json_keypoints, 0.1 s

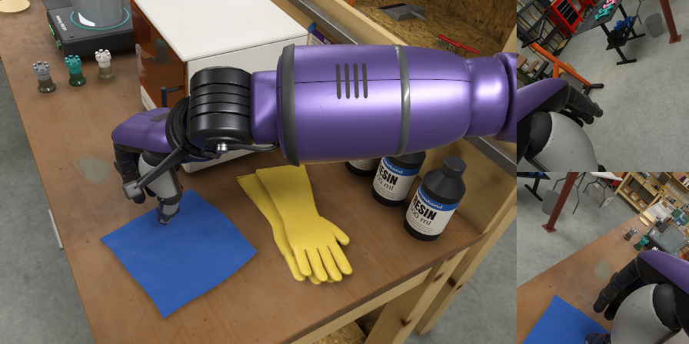R 711 -860 947, 2 -2 -100, 84 -55 3, 41, tips 26 49 217, 37 115 219, 7 115 219, -22 116 213, -48 120 191. L 768 -15 1038, 0 0 -100, -100 0 0, 168, tips 26 19 216, 37 -182 218, 7 -183 219, -22 -184 213, -49 -181 180. Camera 432 -368 1582, 13 -70 -70, -96 -26 8
{"right": {"points": [708.1, -858.3, 1067.4, 685.5, -843.8, 946.5, 736.2, -876.9, 948.3], "thumb": [26.2, 48.5, 217.3], "index": [36.6, 115.0, 219.3], "middle": [7.0, 115.5, 219.5], "ring": [-21.7, 116.0, 212.8], "little": [-48.3, 120.2, 191.3]}, "left": {"points": [768.1, -15.2, 1157.8, 674.0, -15.3, 1037.8, 862.0, -15.0, 1037.7], "thumb": [26.5, 18.6, 216.2], "index": [36.8, -182.5, 218.3], "middle": [7.0, -183.1, 219.2], "ring": [-21.9, -183.9, 212.8], "little": [-49.0, -180.9, 179.9]}}

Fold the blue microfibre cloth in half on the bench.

{"right": {"points": [708.0, -857.6, 1064.3, 685.3, -843.0, 943.5, 736.1, -876.2, 945.1], "thumb": [25.8, 48.5, 217.1], "index": [36.6, 115.3, 219.3], "middle": [7.2, 115.1, 219.8], "ring": [-21.7, 116.0, 212.9], "little": [-48.2, 120.1, 191.3]}, "left": {"points": [768.0, -15.0, 1157.8, 674.0, -15.2, 1037.8, 862.0, -14.9, 1037.7]}}
